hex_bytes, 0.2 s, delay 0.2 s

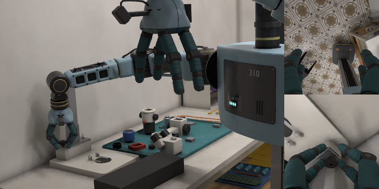R -299 480 1538, -3 99 14, -98 0 -22, 21, tips 18 -18 131, 19 20 131, -19 19 131, -19 -20 131. L 36 137 771, 0 100 0, -47 0 88, 112, tips 19 66 131, 19 -66 131, -19 -66 131, -19 66 131. Base. Camera 567, -1 20 98, 100 5 0

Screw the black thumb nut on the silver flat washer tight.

7EC846802886802B90EE480083F7E78007B27D380077E7D18008A97D3800800800800800800000800800800800800800800800800800800800800800800
